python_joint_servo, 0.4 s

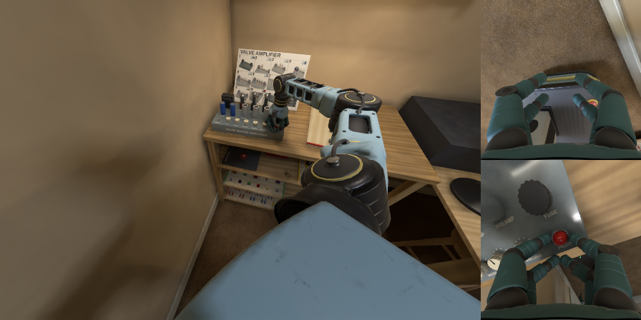R joints 54 81 -62 62 89 -80 155, 405 -634 889, 0 0 -100, -100 -9 0, 24, tips 19 -21 131, 19 19 131, -19 6 127, -19 -9 128. L joints -1 31 -87 42 -152 14 50, 51 316 418, -10 0 -99, 98 -17 -10, 40, tips 19 28 131, 19 -28 131, -19 -28 131, -19 27 131. Torso joints 702. Base. Head -47 50. Camera 105 -58 1397, 44 -47 -77, -73 -68 0
right.servo_j([0.935, 1.416, -1.080, 1.086, 1.553, -1.404, 2.702])
right.gripper.move(0.024)
right.move_thumb(0.019, -0.021, 0.131)
right.move_index(0.019, 0.019, 0.131)
right.move_middle(-0.019, 0.006, 0.127)
right.move_ring(-0.019, -0.009, 0.128)
left.servo_j([-0.018, 0.533, -1.513, 0.741, -2.658, 0.240, 0.876])
left.gripper.move(0.040)
left.move_thumb(0.019, 0.028, 0.131)
left.move_index(0.019, -0.028, 0.131)
left.move_middle(-0.019, -0.028, 0.131)
left.move_ring(-0.019, 0.027, 0.131)
torso.move(0.702)
base.move(0.000, 0.000, 0.000)
head.move(-0.822, 0.874)

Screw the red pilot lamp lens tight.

right.servo_j([0.890, 1.452, -1.060, 1.096, 1.574, -1.389, 1.735])
right.gripper.move(0.034)
right.move_thumb(0.019, -0.026, 0.131)
right.move_index(0.019, 0.023, 0.131)
right.move_middle(-0.019, 0.022, 0.131)
right.move_ring(-0.019, -0.022, 0.131)
left.servo_j([-0.017, 0.533, -1.514, 0.741, -2.656, 0.240, 0.875])
left.move_index(0.019, -0.028, 0.132)
left.move_middle(-0.019, -0.028, 0.132)
left.move_ring(-0.019, 0.028, 0.132)
